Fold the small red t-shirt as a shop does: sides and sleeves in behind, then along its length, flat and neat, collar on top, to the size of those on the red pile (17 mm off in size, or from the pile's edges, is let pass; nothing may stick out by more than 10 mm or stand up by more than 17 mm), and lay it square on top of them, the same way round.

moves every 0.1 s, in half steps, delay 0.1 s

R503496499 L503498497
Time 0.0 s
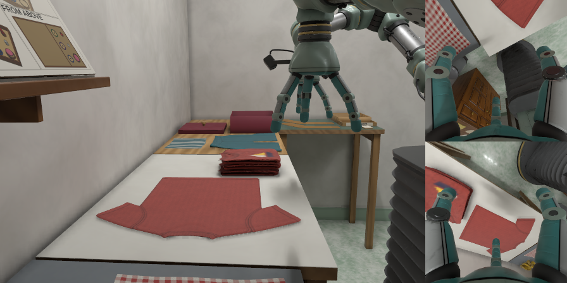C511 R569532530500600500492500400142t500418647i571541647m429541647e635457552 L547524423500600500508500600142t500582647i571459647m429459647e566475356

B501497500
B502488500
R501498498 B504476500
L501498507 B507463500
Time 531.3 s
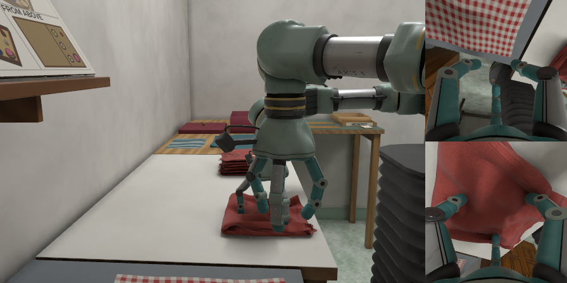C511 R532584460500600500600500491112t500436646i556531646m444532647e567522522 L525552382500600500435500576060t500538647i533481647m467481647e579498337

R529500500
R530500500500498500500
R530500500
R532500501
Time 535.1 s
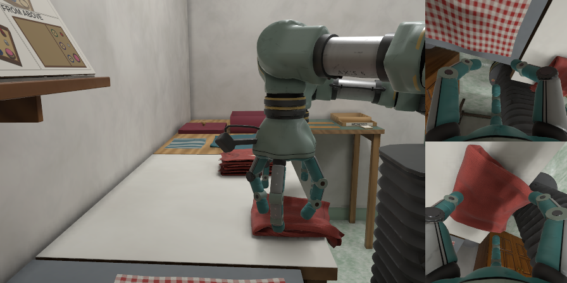C511 R549567464500600500600500493123t500430646i560535647m440535647e569511531 L525552382500600500435500576060t500538647i533481647m467481647e579498337

R496462557
R496464564
R496468568
R496472573
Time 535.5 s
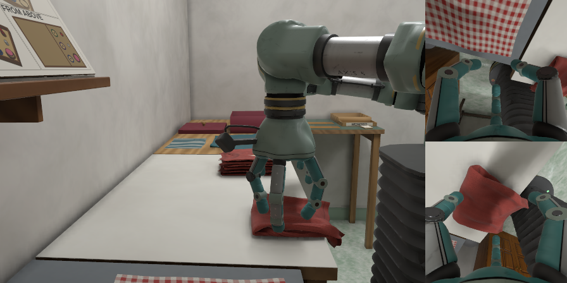C511 R547561474500600500600500493123t500430646i560535647m440535647e573506540 L525552382500600500435500576060t500538647i533481647m467481647e579498337

R495476575500502500500
R494480576
R493482574
R495486570
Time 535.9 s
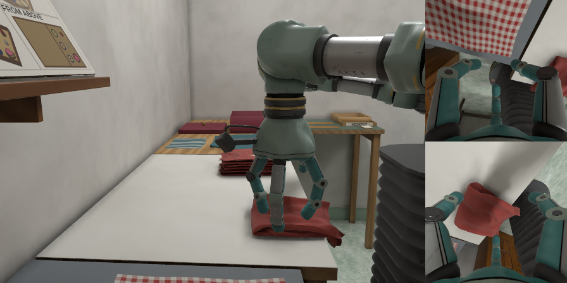C511 R546558485500600500600500492123t500430646i560535647m440535647e578503548 L525552382500600500435500576060t500538647i533481647m467481647e579499337

R495490566
R495494559
R496496553
R499496537
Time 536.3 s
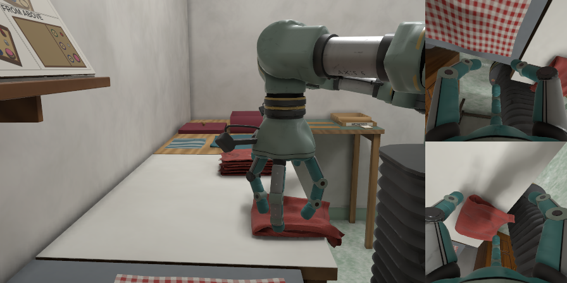C511 R545557494500600500600500492123t500430646i560535647m440535647e581503554 L525552382500600500435500576060t500538647i533481647m467481647e579499337

hold
hold
hold
hold
B499500500
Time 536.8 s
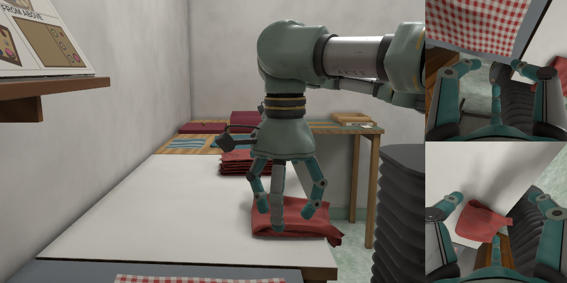C511 R545557497500600500600500492123t500430646i560535647m440535647e583502557 L525552382500600500435500576060t500538647i533481647m467481647e579499337

B493500500
B482500500
B468499501
R511492500 B454499501
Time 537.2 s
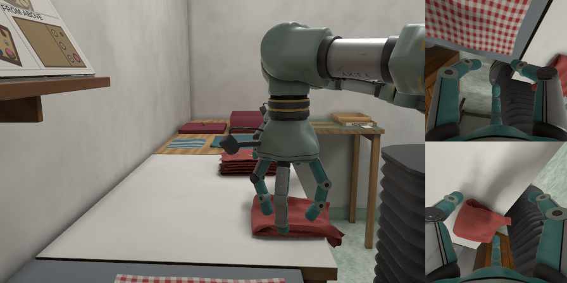C511 R550557497501600500600499492123t500430646i560535647m440535647e589502556 L530553382501600500435501576060t500538647i533481647m467481647e586498336

B443499501
B436499501
B432498501
B431498501
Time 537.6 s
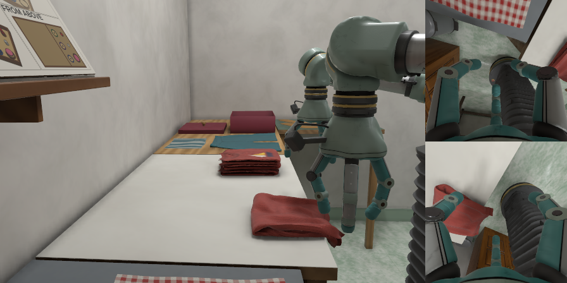C511 R572556495500600500600500492123t500430646i560535647m440535647e607502555 L553552379500600500435500576060t500538647i533481647m467481647e604498334

B433499501
B439499501
B447499501
B457499500
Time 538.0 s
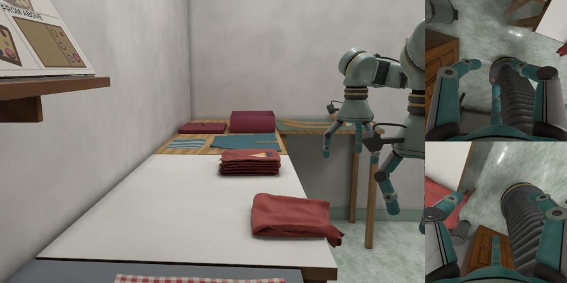C511 R598556492500600500600500492123t500430646i560535647m440535647e632502552 L579552377500600500435500576060t500538647i533481647m467481647e630499332

B470499500
B484499500
hold
hold
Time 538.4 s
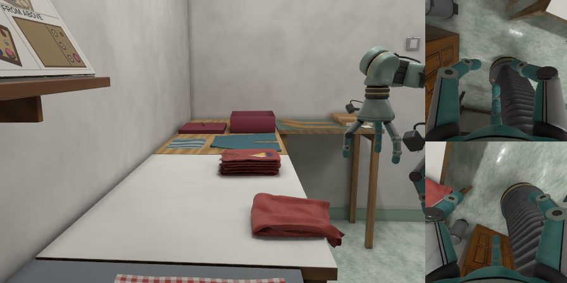C511 R608556492500600500600500492123t500430646i560535647m440535647e645503551 L589552377500600500435500576060t500538647i533481647m467481647e643499332

hold
hold
hold
hold
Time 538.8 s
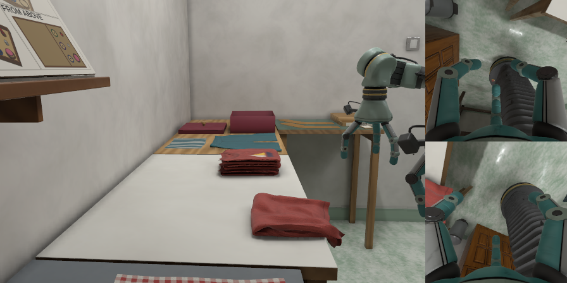C511 R608556492500600500600500492123t500430646i560535647m440535647e645502551 L589552376500600500435500576060t500538647i533481647m467481647e643498331

hold
hold
hold
R503498499
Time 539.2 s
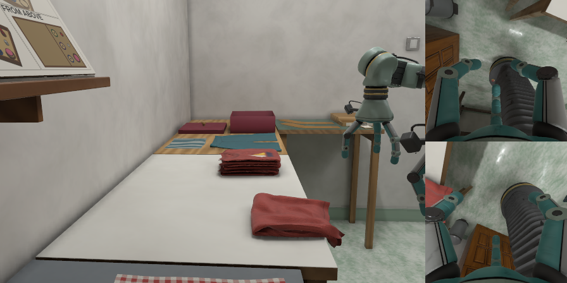C511 R607557492500600500600500492123t500430646i560535647m440535647e645502551 L589553376500600500435500576060t500538647i533481647m467481647e643499331

R503500497497496501500
R503504493495492502500
R503508488491486500500e499510502
R504514482488482501500e499510502
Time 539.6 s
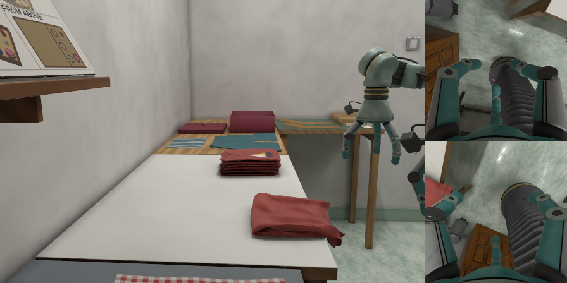C511 R608557491500600498600500495123t500430646i560535647m440535647e645503551 L589552376500600500435500576060t500538647i533481647m467481647e643499331

R506516476484476502500e500514504
R507520470481472503500e501518507
R509522465476468505500e501520507
R511524457473466506500e501522507
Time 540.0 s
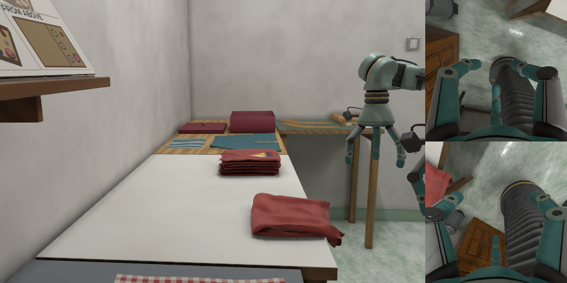C511 R608560487500600491600501507123t500430646i560535647m440535647e646504552 L589552376500600500435500576060t500538647i533481647m467481647e643498331

R513524451469462506500e504522511
R515524446464460508500e504528511
R518522440461458509500e505532513
R521520433456458511500e505538513
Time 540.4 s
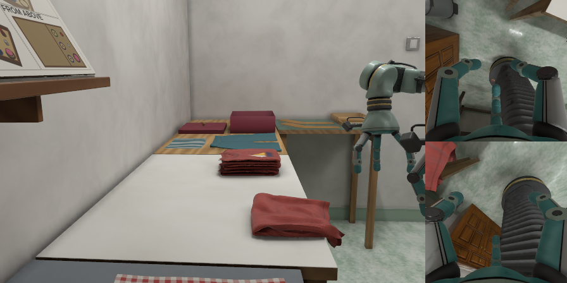C511 R610564478500596472595508529123t500430646i560535647m440535647e647509554 L589553376500600500435500576060t500538647i533481647m467481647e643499331

R521514428452460514500e508536517
R523508425449462517500e510536517
R523500423445464521500e512536518
R523492423442468522500e514540522
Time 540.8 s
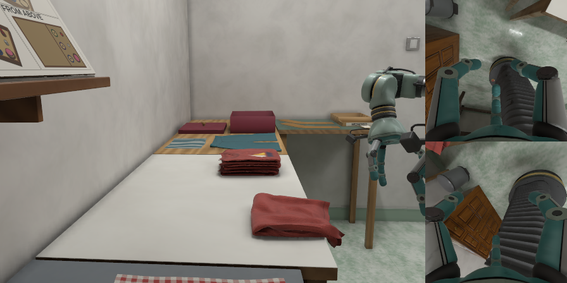C511 R613566467502588452588522543123t500430646i560535647m440535647e647512556 L589552377500600500435500576060t500538647i533481647m467481647e643498331

R523482425438472525500e516540518
R519474428436480526500e515542520
R514468434436486531500e516544518
R508462442435494532500e517546516
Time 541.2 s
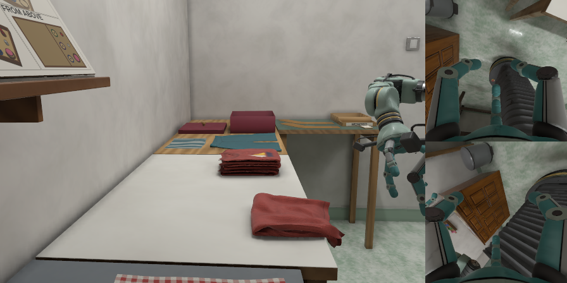C511 R616563453500565424575550543123t500430646i560535647m440535647e650519560 L589552376500600500435500576060t500538647i533481647m467481647e643499331

R500456452437500533500e520548520
R492452464441508535500e522548521
R483450475442518536500e519546515
R474452489449526536500e522542519
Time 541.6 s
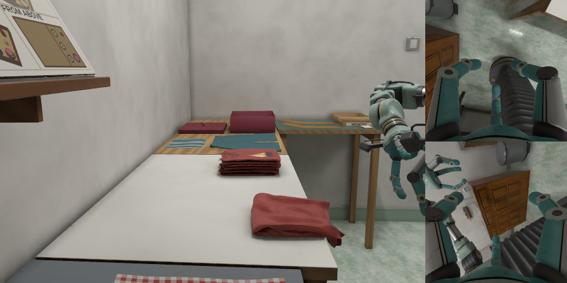C511 R615556446489537408565573522123t500430646i560535647m440535647e653525563 L589553377500600500435500576060t500538647i533481647m467481647e643499331

R465456504453534536500e523542517
R459462519459540534500e525544518
R455470532466546533500e527546519
R452480544474550530500e526546516
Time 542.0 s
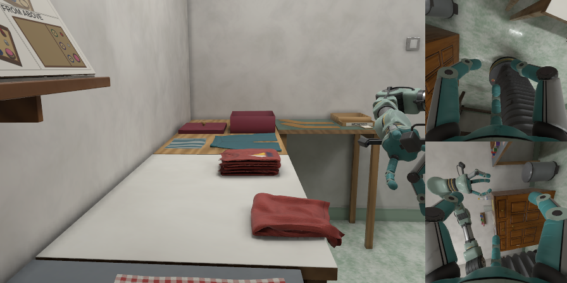C511 R608549447467512406551586493123t500430646i560535647m440535647e657530566 L589552377500600500435500576060t500538647i533481647m467481647e643499331

R451490557481554527500e527544514
R450502568489558524500e528540517
R455512576497560521500e527536514
R461522583503560519500e527534514
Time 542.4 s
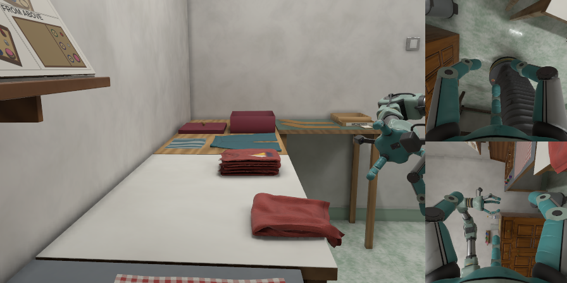C511 R600548455444499417536590475123t500430646i560535647m440535647e660535568 L589552377500600500435500576060t500538647i533481647m467481647e643499331

R465530589511560516500e526532511
R473538591515558511500
R479540591520556509500
R486544590524552504500
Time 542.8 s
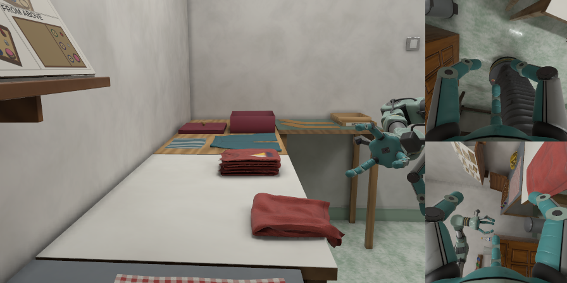C511 R594553469422497438520593470123t500430646i560535647m440535647e664539570 L589552377500600500435500576060t500538647i533481647m467481647e643499331

R493546589527548503500
R499544585529544500500
R504544580529540498500
R509540574529536498500
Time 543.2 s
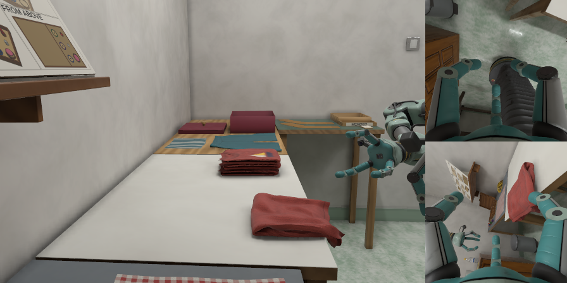C511 R592560483409503460512597480123t500430646i560535647m440535647e668542572 L589552377500600500435500576060t500538647i533481647m467481647e643499331

R512536567528532497500
R513532558526528496500
R515528550524524495500
R514522543521520496500
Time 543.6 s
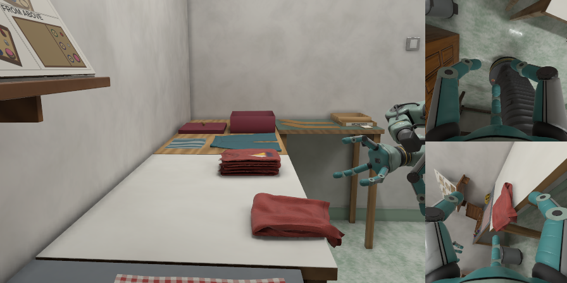C511 R594567495403510478512599493123t500430646i560535647m440535647e671544573 L589552377500600500435500576060t500538647i533481647m467481647e643499331

R513518534517516497500
R510514526514512498500
R507508518510508498500
hold
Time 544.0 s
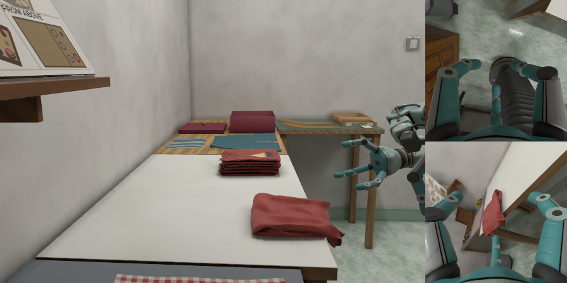C511 R595570500402513486513599501123t500430646i560535647m440535647e672545574 L589552377500600500435500576060t500538647i533481647m467481647e643499331

hold
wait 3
L504498502
L502500505502504501500
L501506512504508502500
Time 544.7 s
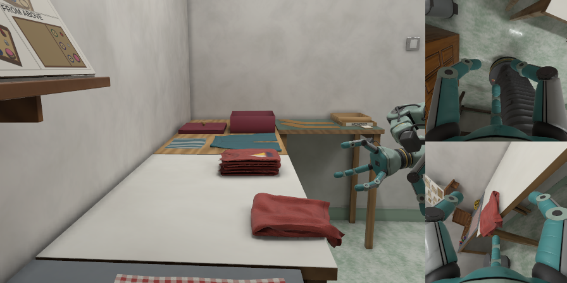C511 R595570501402514487514599502123t500430646i560535647m440535647e672545574 L589552377500600500435500576060t500538647i533481647m467481647e643499331

L500510520507512503500
L499516528509516504500e494510504
L500522535514520504500e491514505
L498526543517524506500e492518503
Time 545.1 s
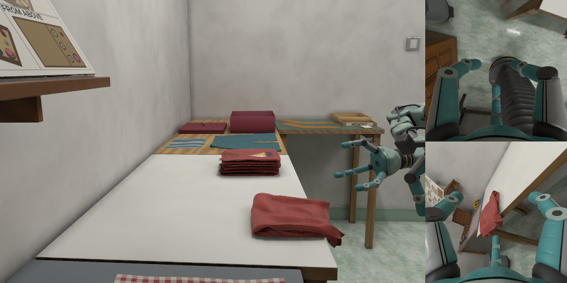C511 R595570501402514487514599502123t500430646i560535647m440535647e672545574 L588554380499600503440496580060t500538647i533481647m467481647e643500331

L500530555521526507500e492520503
L500532564525530509500e493526501
L503534571528532510500e493526501
L507534582533534510500e490534502
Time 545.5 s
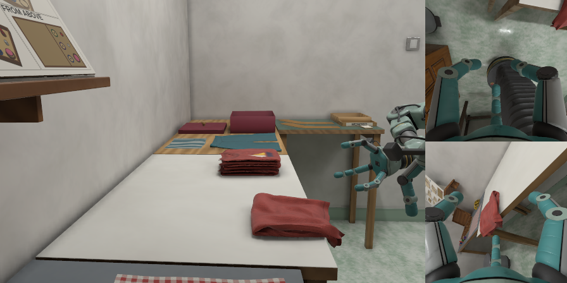C511 R595570501402514487514599502123t500430646i560535647m440535647e672546574 L588559388496599514452486587060t500538647i533481647m467481647e642502331

L510532590538534513500e490536502
L513530598542534514500e490540502
L516526606545534516500e494542499
L521520610550532516500e493544501
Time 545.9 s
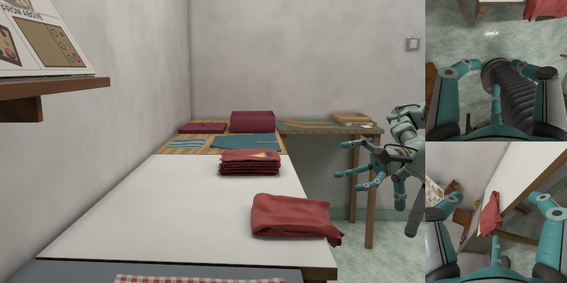C511 R595570501402514487514599502123t500430646i560535647m440535647e672545574 L589565405495593536472464589060t500538647i533481647m467481647e640509331

L526512614554528517500e496544498
L529502616558524517500e496550500
L529492616562520519500e498548499
L531484612564516518500e497552501
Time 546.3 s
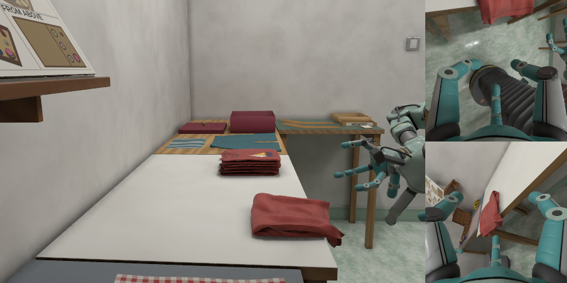C511 R595570501402514487514599502123t500430646i560535647m440535647e672545574 L592567421494581558487441580060t500538647i533481647m467481647e640513331

L529474607566510519500e501554498
L527466597566502519500e503558497
L521458586564496518500e506560496
L515454575565488516500e504556500
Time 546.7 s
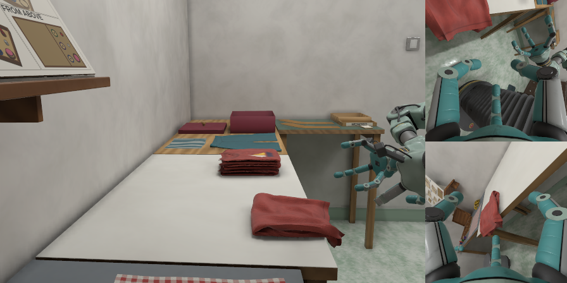C511 R595570501402514487514599502123t500430646i560535647m440535647e672545574 L596563438491556582498417556060t500538647i533481647m467481647e640521331

L508450561562482514500e507558499
L501452547560476513500e511560496
L493454530556468512500e512560499
L486458516551464509500
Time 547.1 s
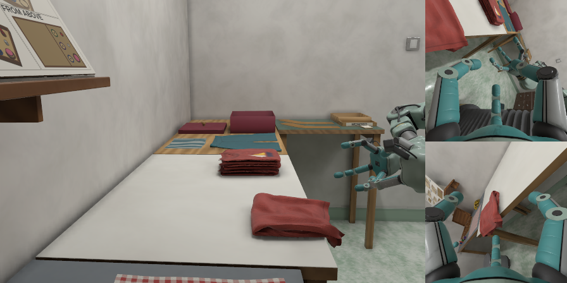C511 R595570501402514487514599502123t500430646i560535647m440535647e672545574 L597554448478523595501403524060t500538647i533481647m467481647e642530330

L480466500545458507500
L477474488540454505500e516558498
L474484475534452502500e518558499
L472494464529448500500e518556499
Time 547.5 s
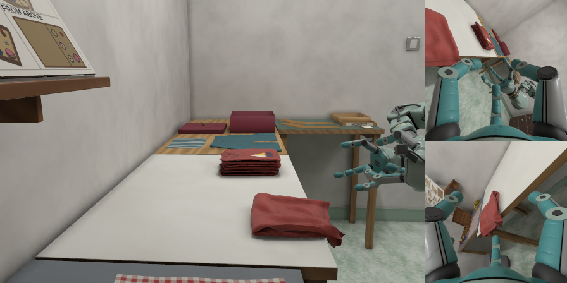C511 R595570501402514487514599502123t500430646i560535647m440535647e672545574 L593549448460503591501400504060t500538647i533481647m467481647e643536330

L472506455521448496500e519550497
L475516447516448494500e521550498
L480526443510448493500e519542497
L483534440505450494500e520542500
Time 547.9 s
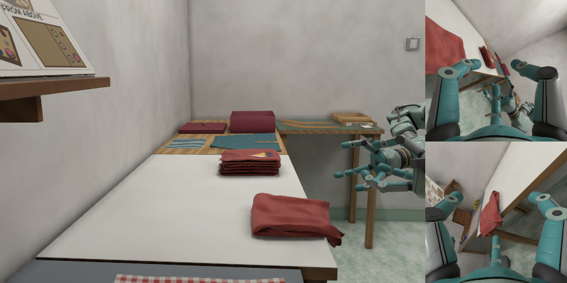C511 R595570501402514487514599502123t500430646i560535647m440535647e672546574 L588550441437494577500400492060t500538647i533481647m467481647e646544329

L488540438500452491500e518536499
L493542438496454489500e518536499
L499542438493458490500
L503544440490460489500
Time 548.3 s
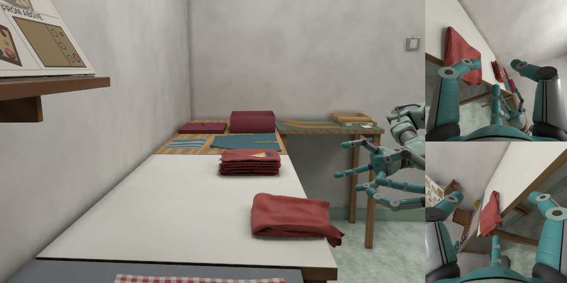C511 R595570501402514487514599502123t500430646i560535647m440535647e672545574 L585556431419498559497400492060t500538647i533481647m467481647e649549329

L506542442489464491500
L508540447487468490500
L510538452487472490500
L512532457487476490500
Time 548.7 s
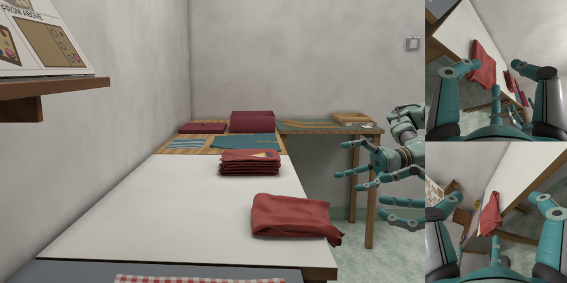C511 R595570501402514487514599502123t500430646i560535647m440535647e672545574 L586563422410505543493400497060t500538647i533481647m467481647e652553328

L514528463489480491500
L514522469490484493500
L511518474492486494500
L508514482493490497500
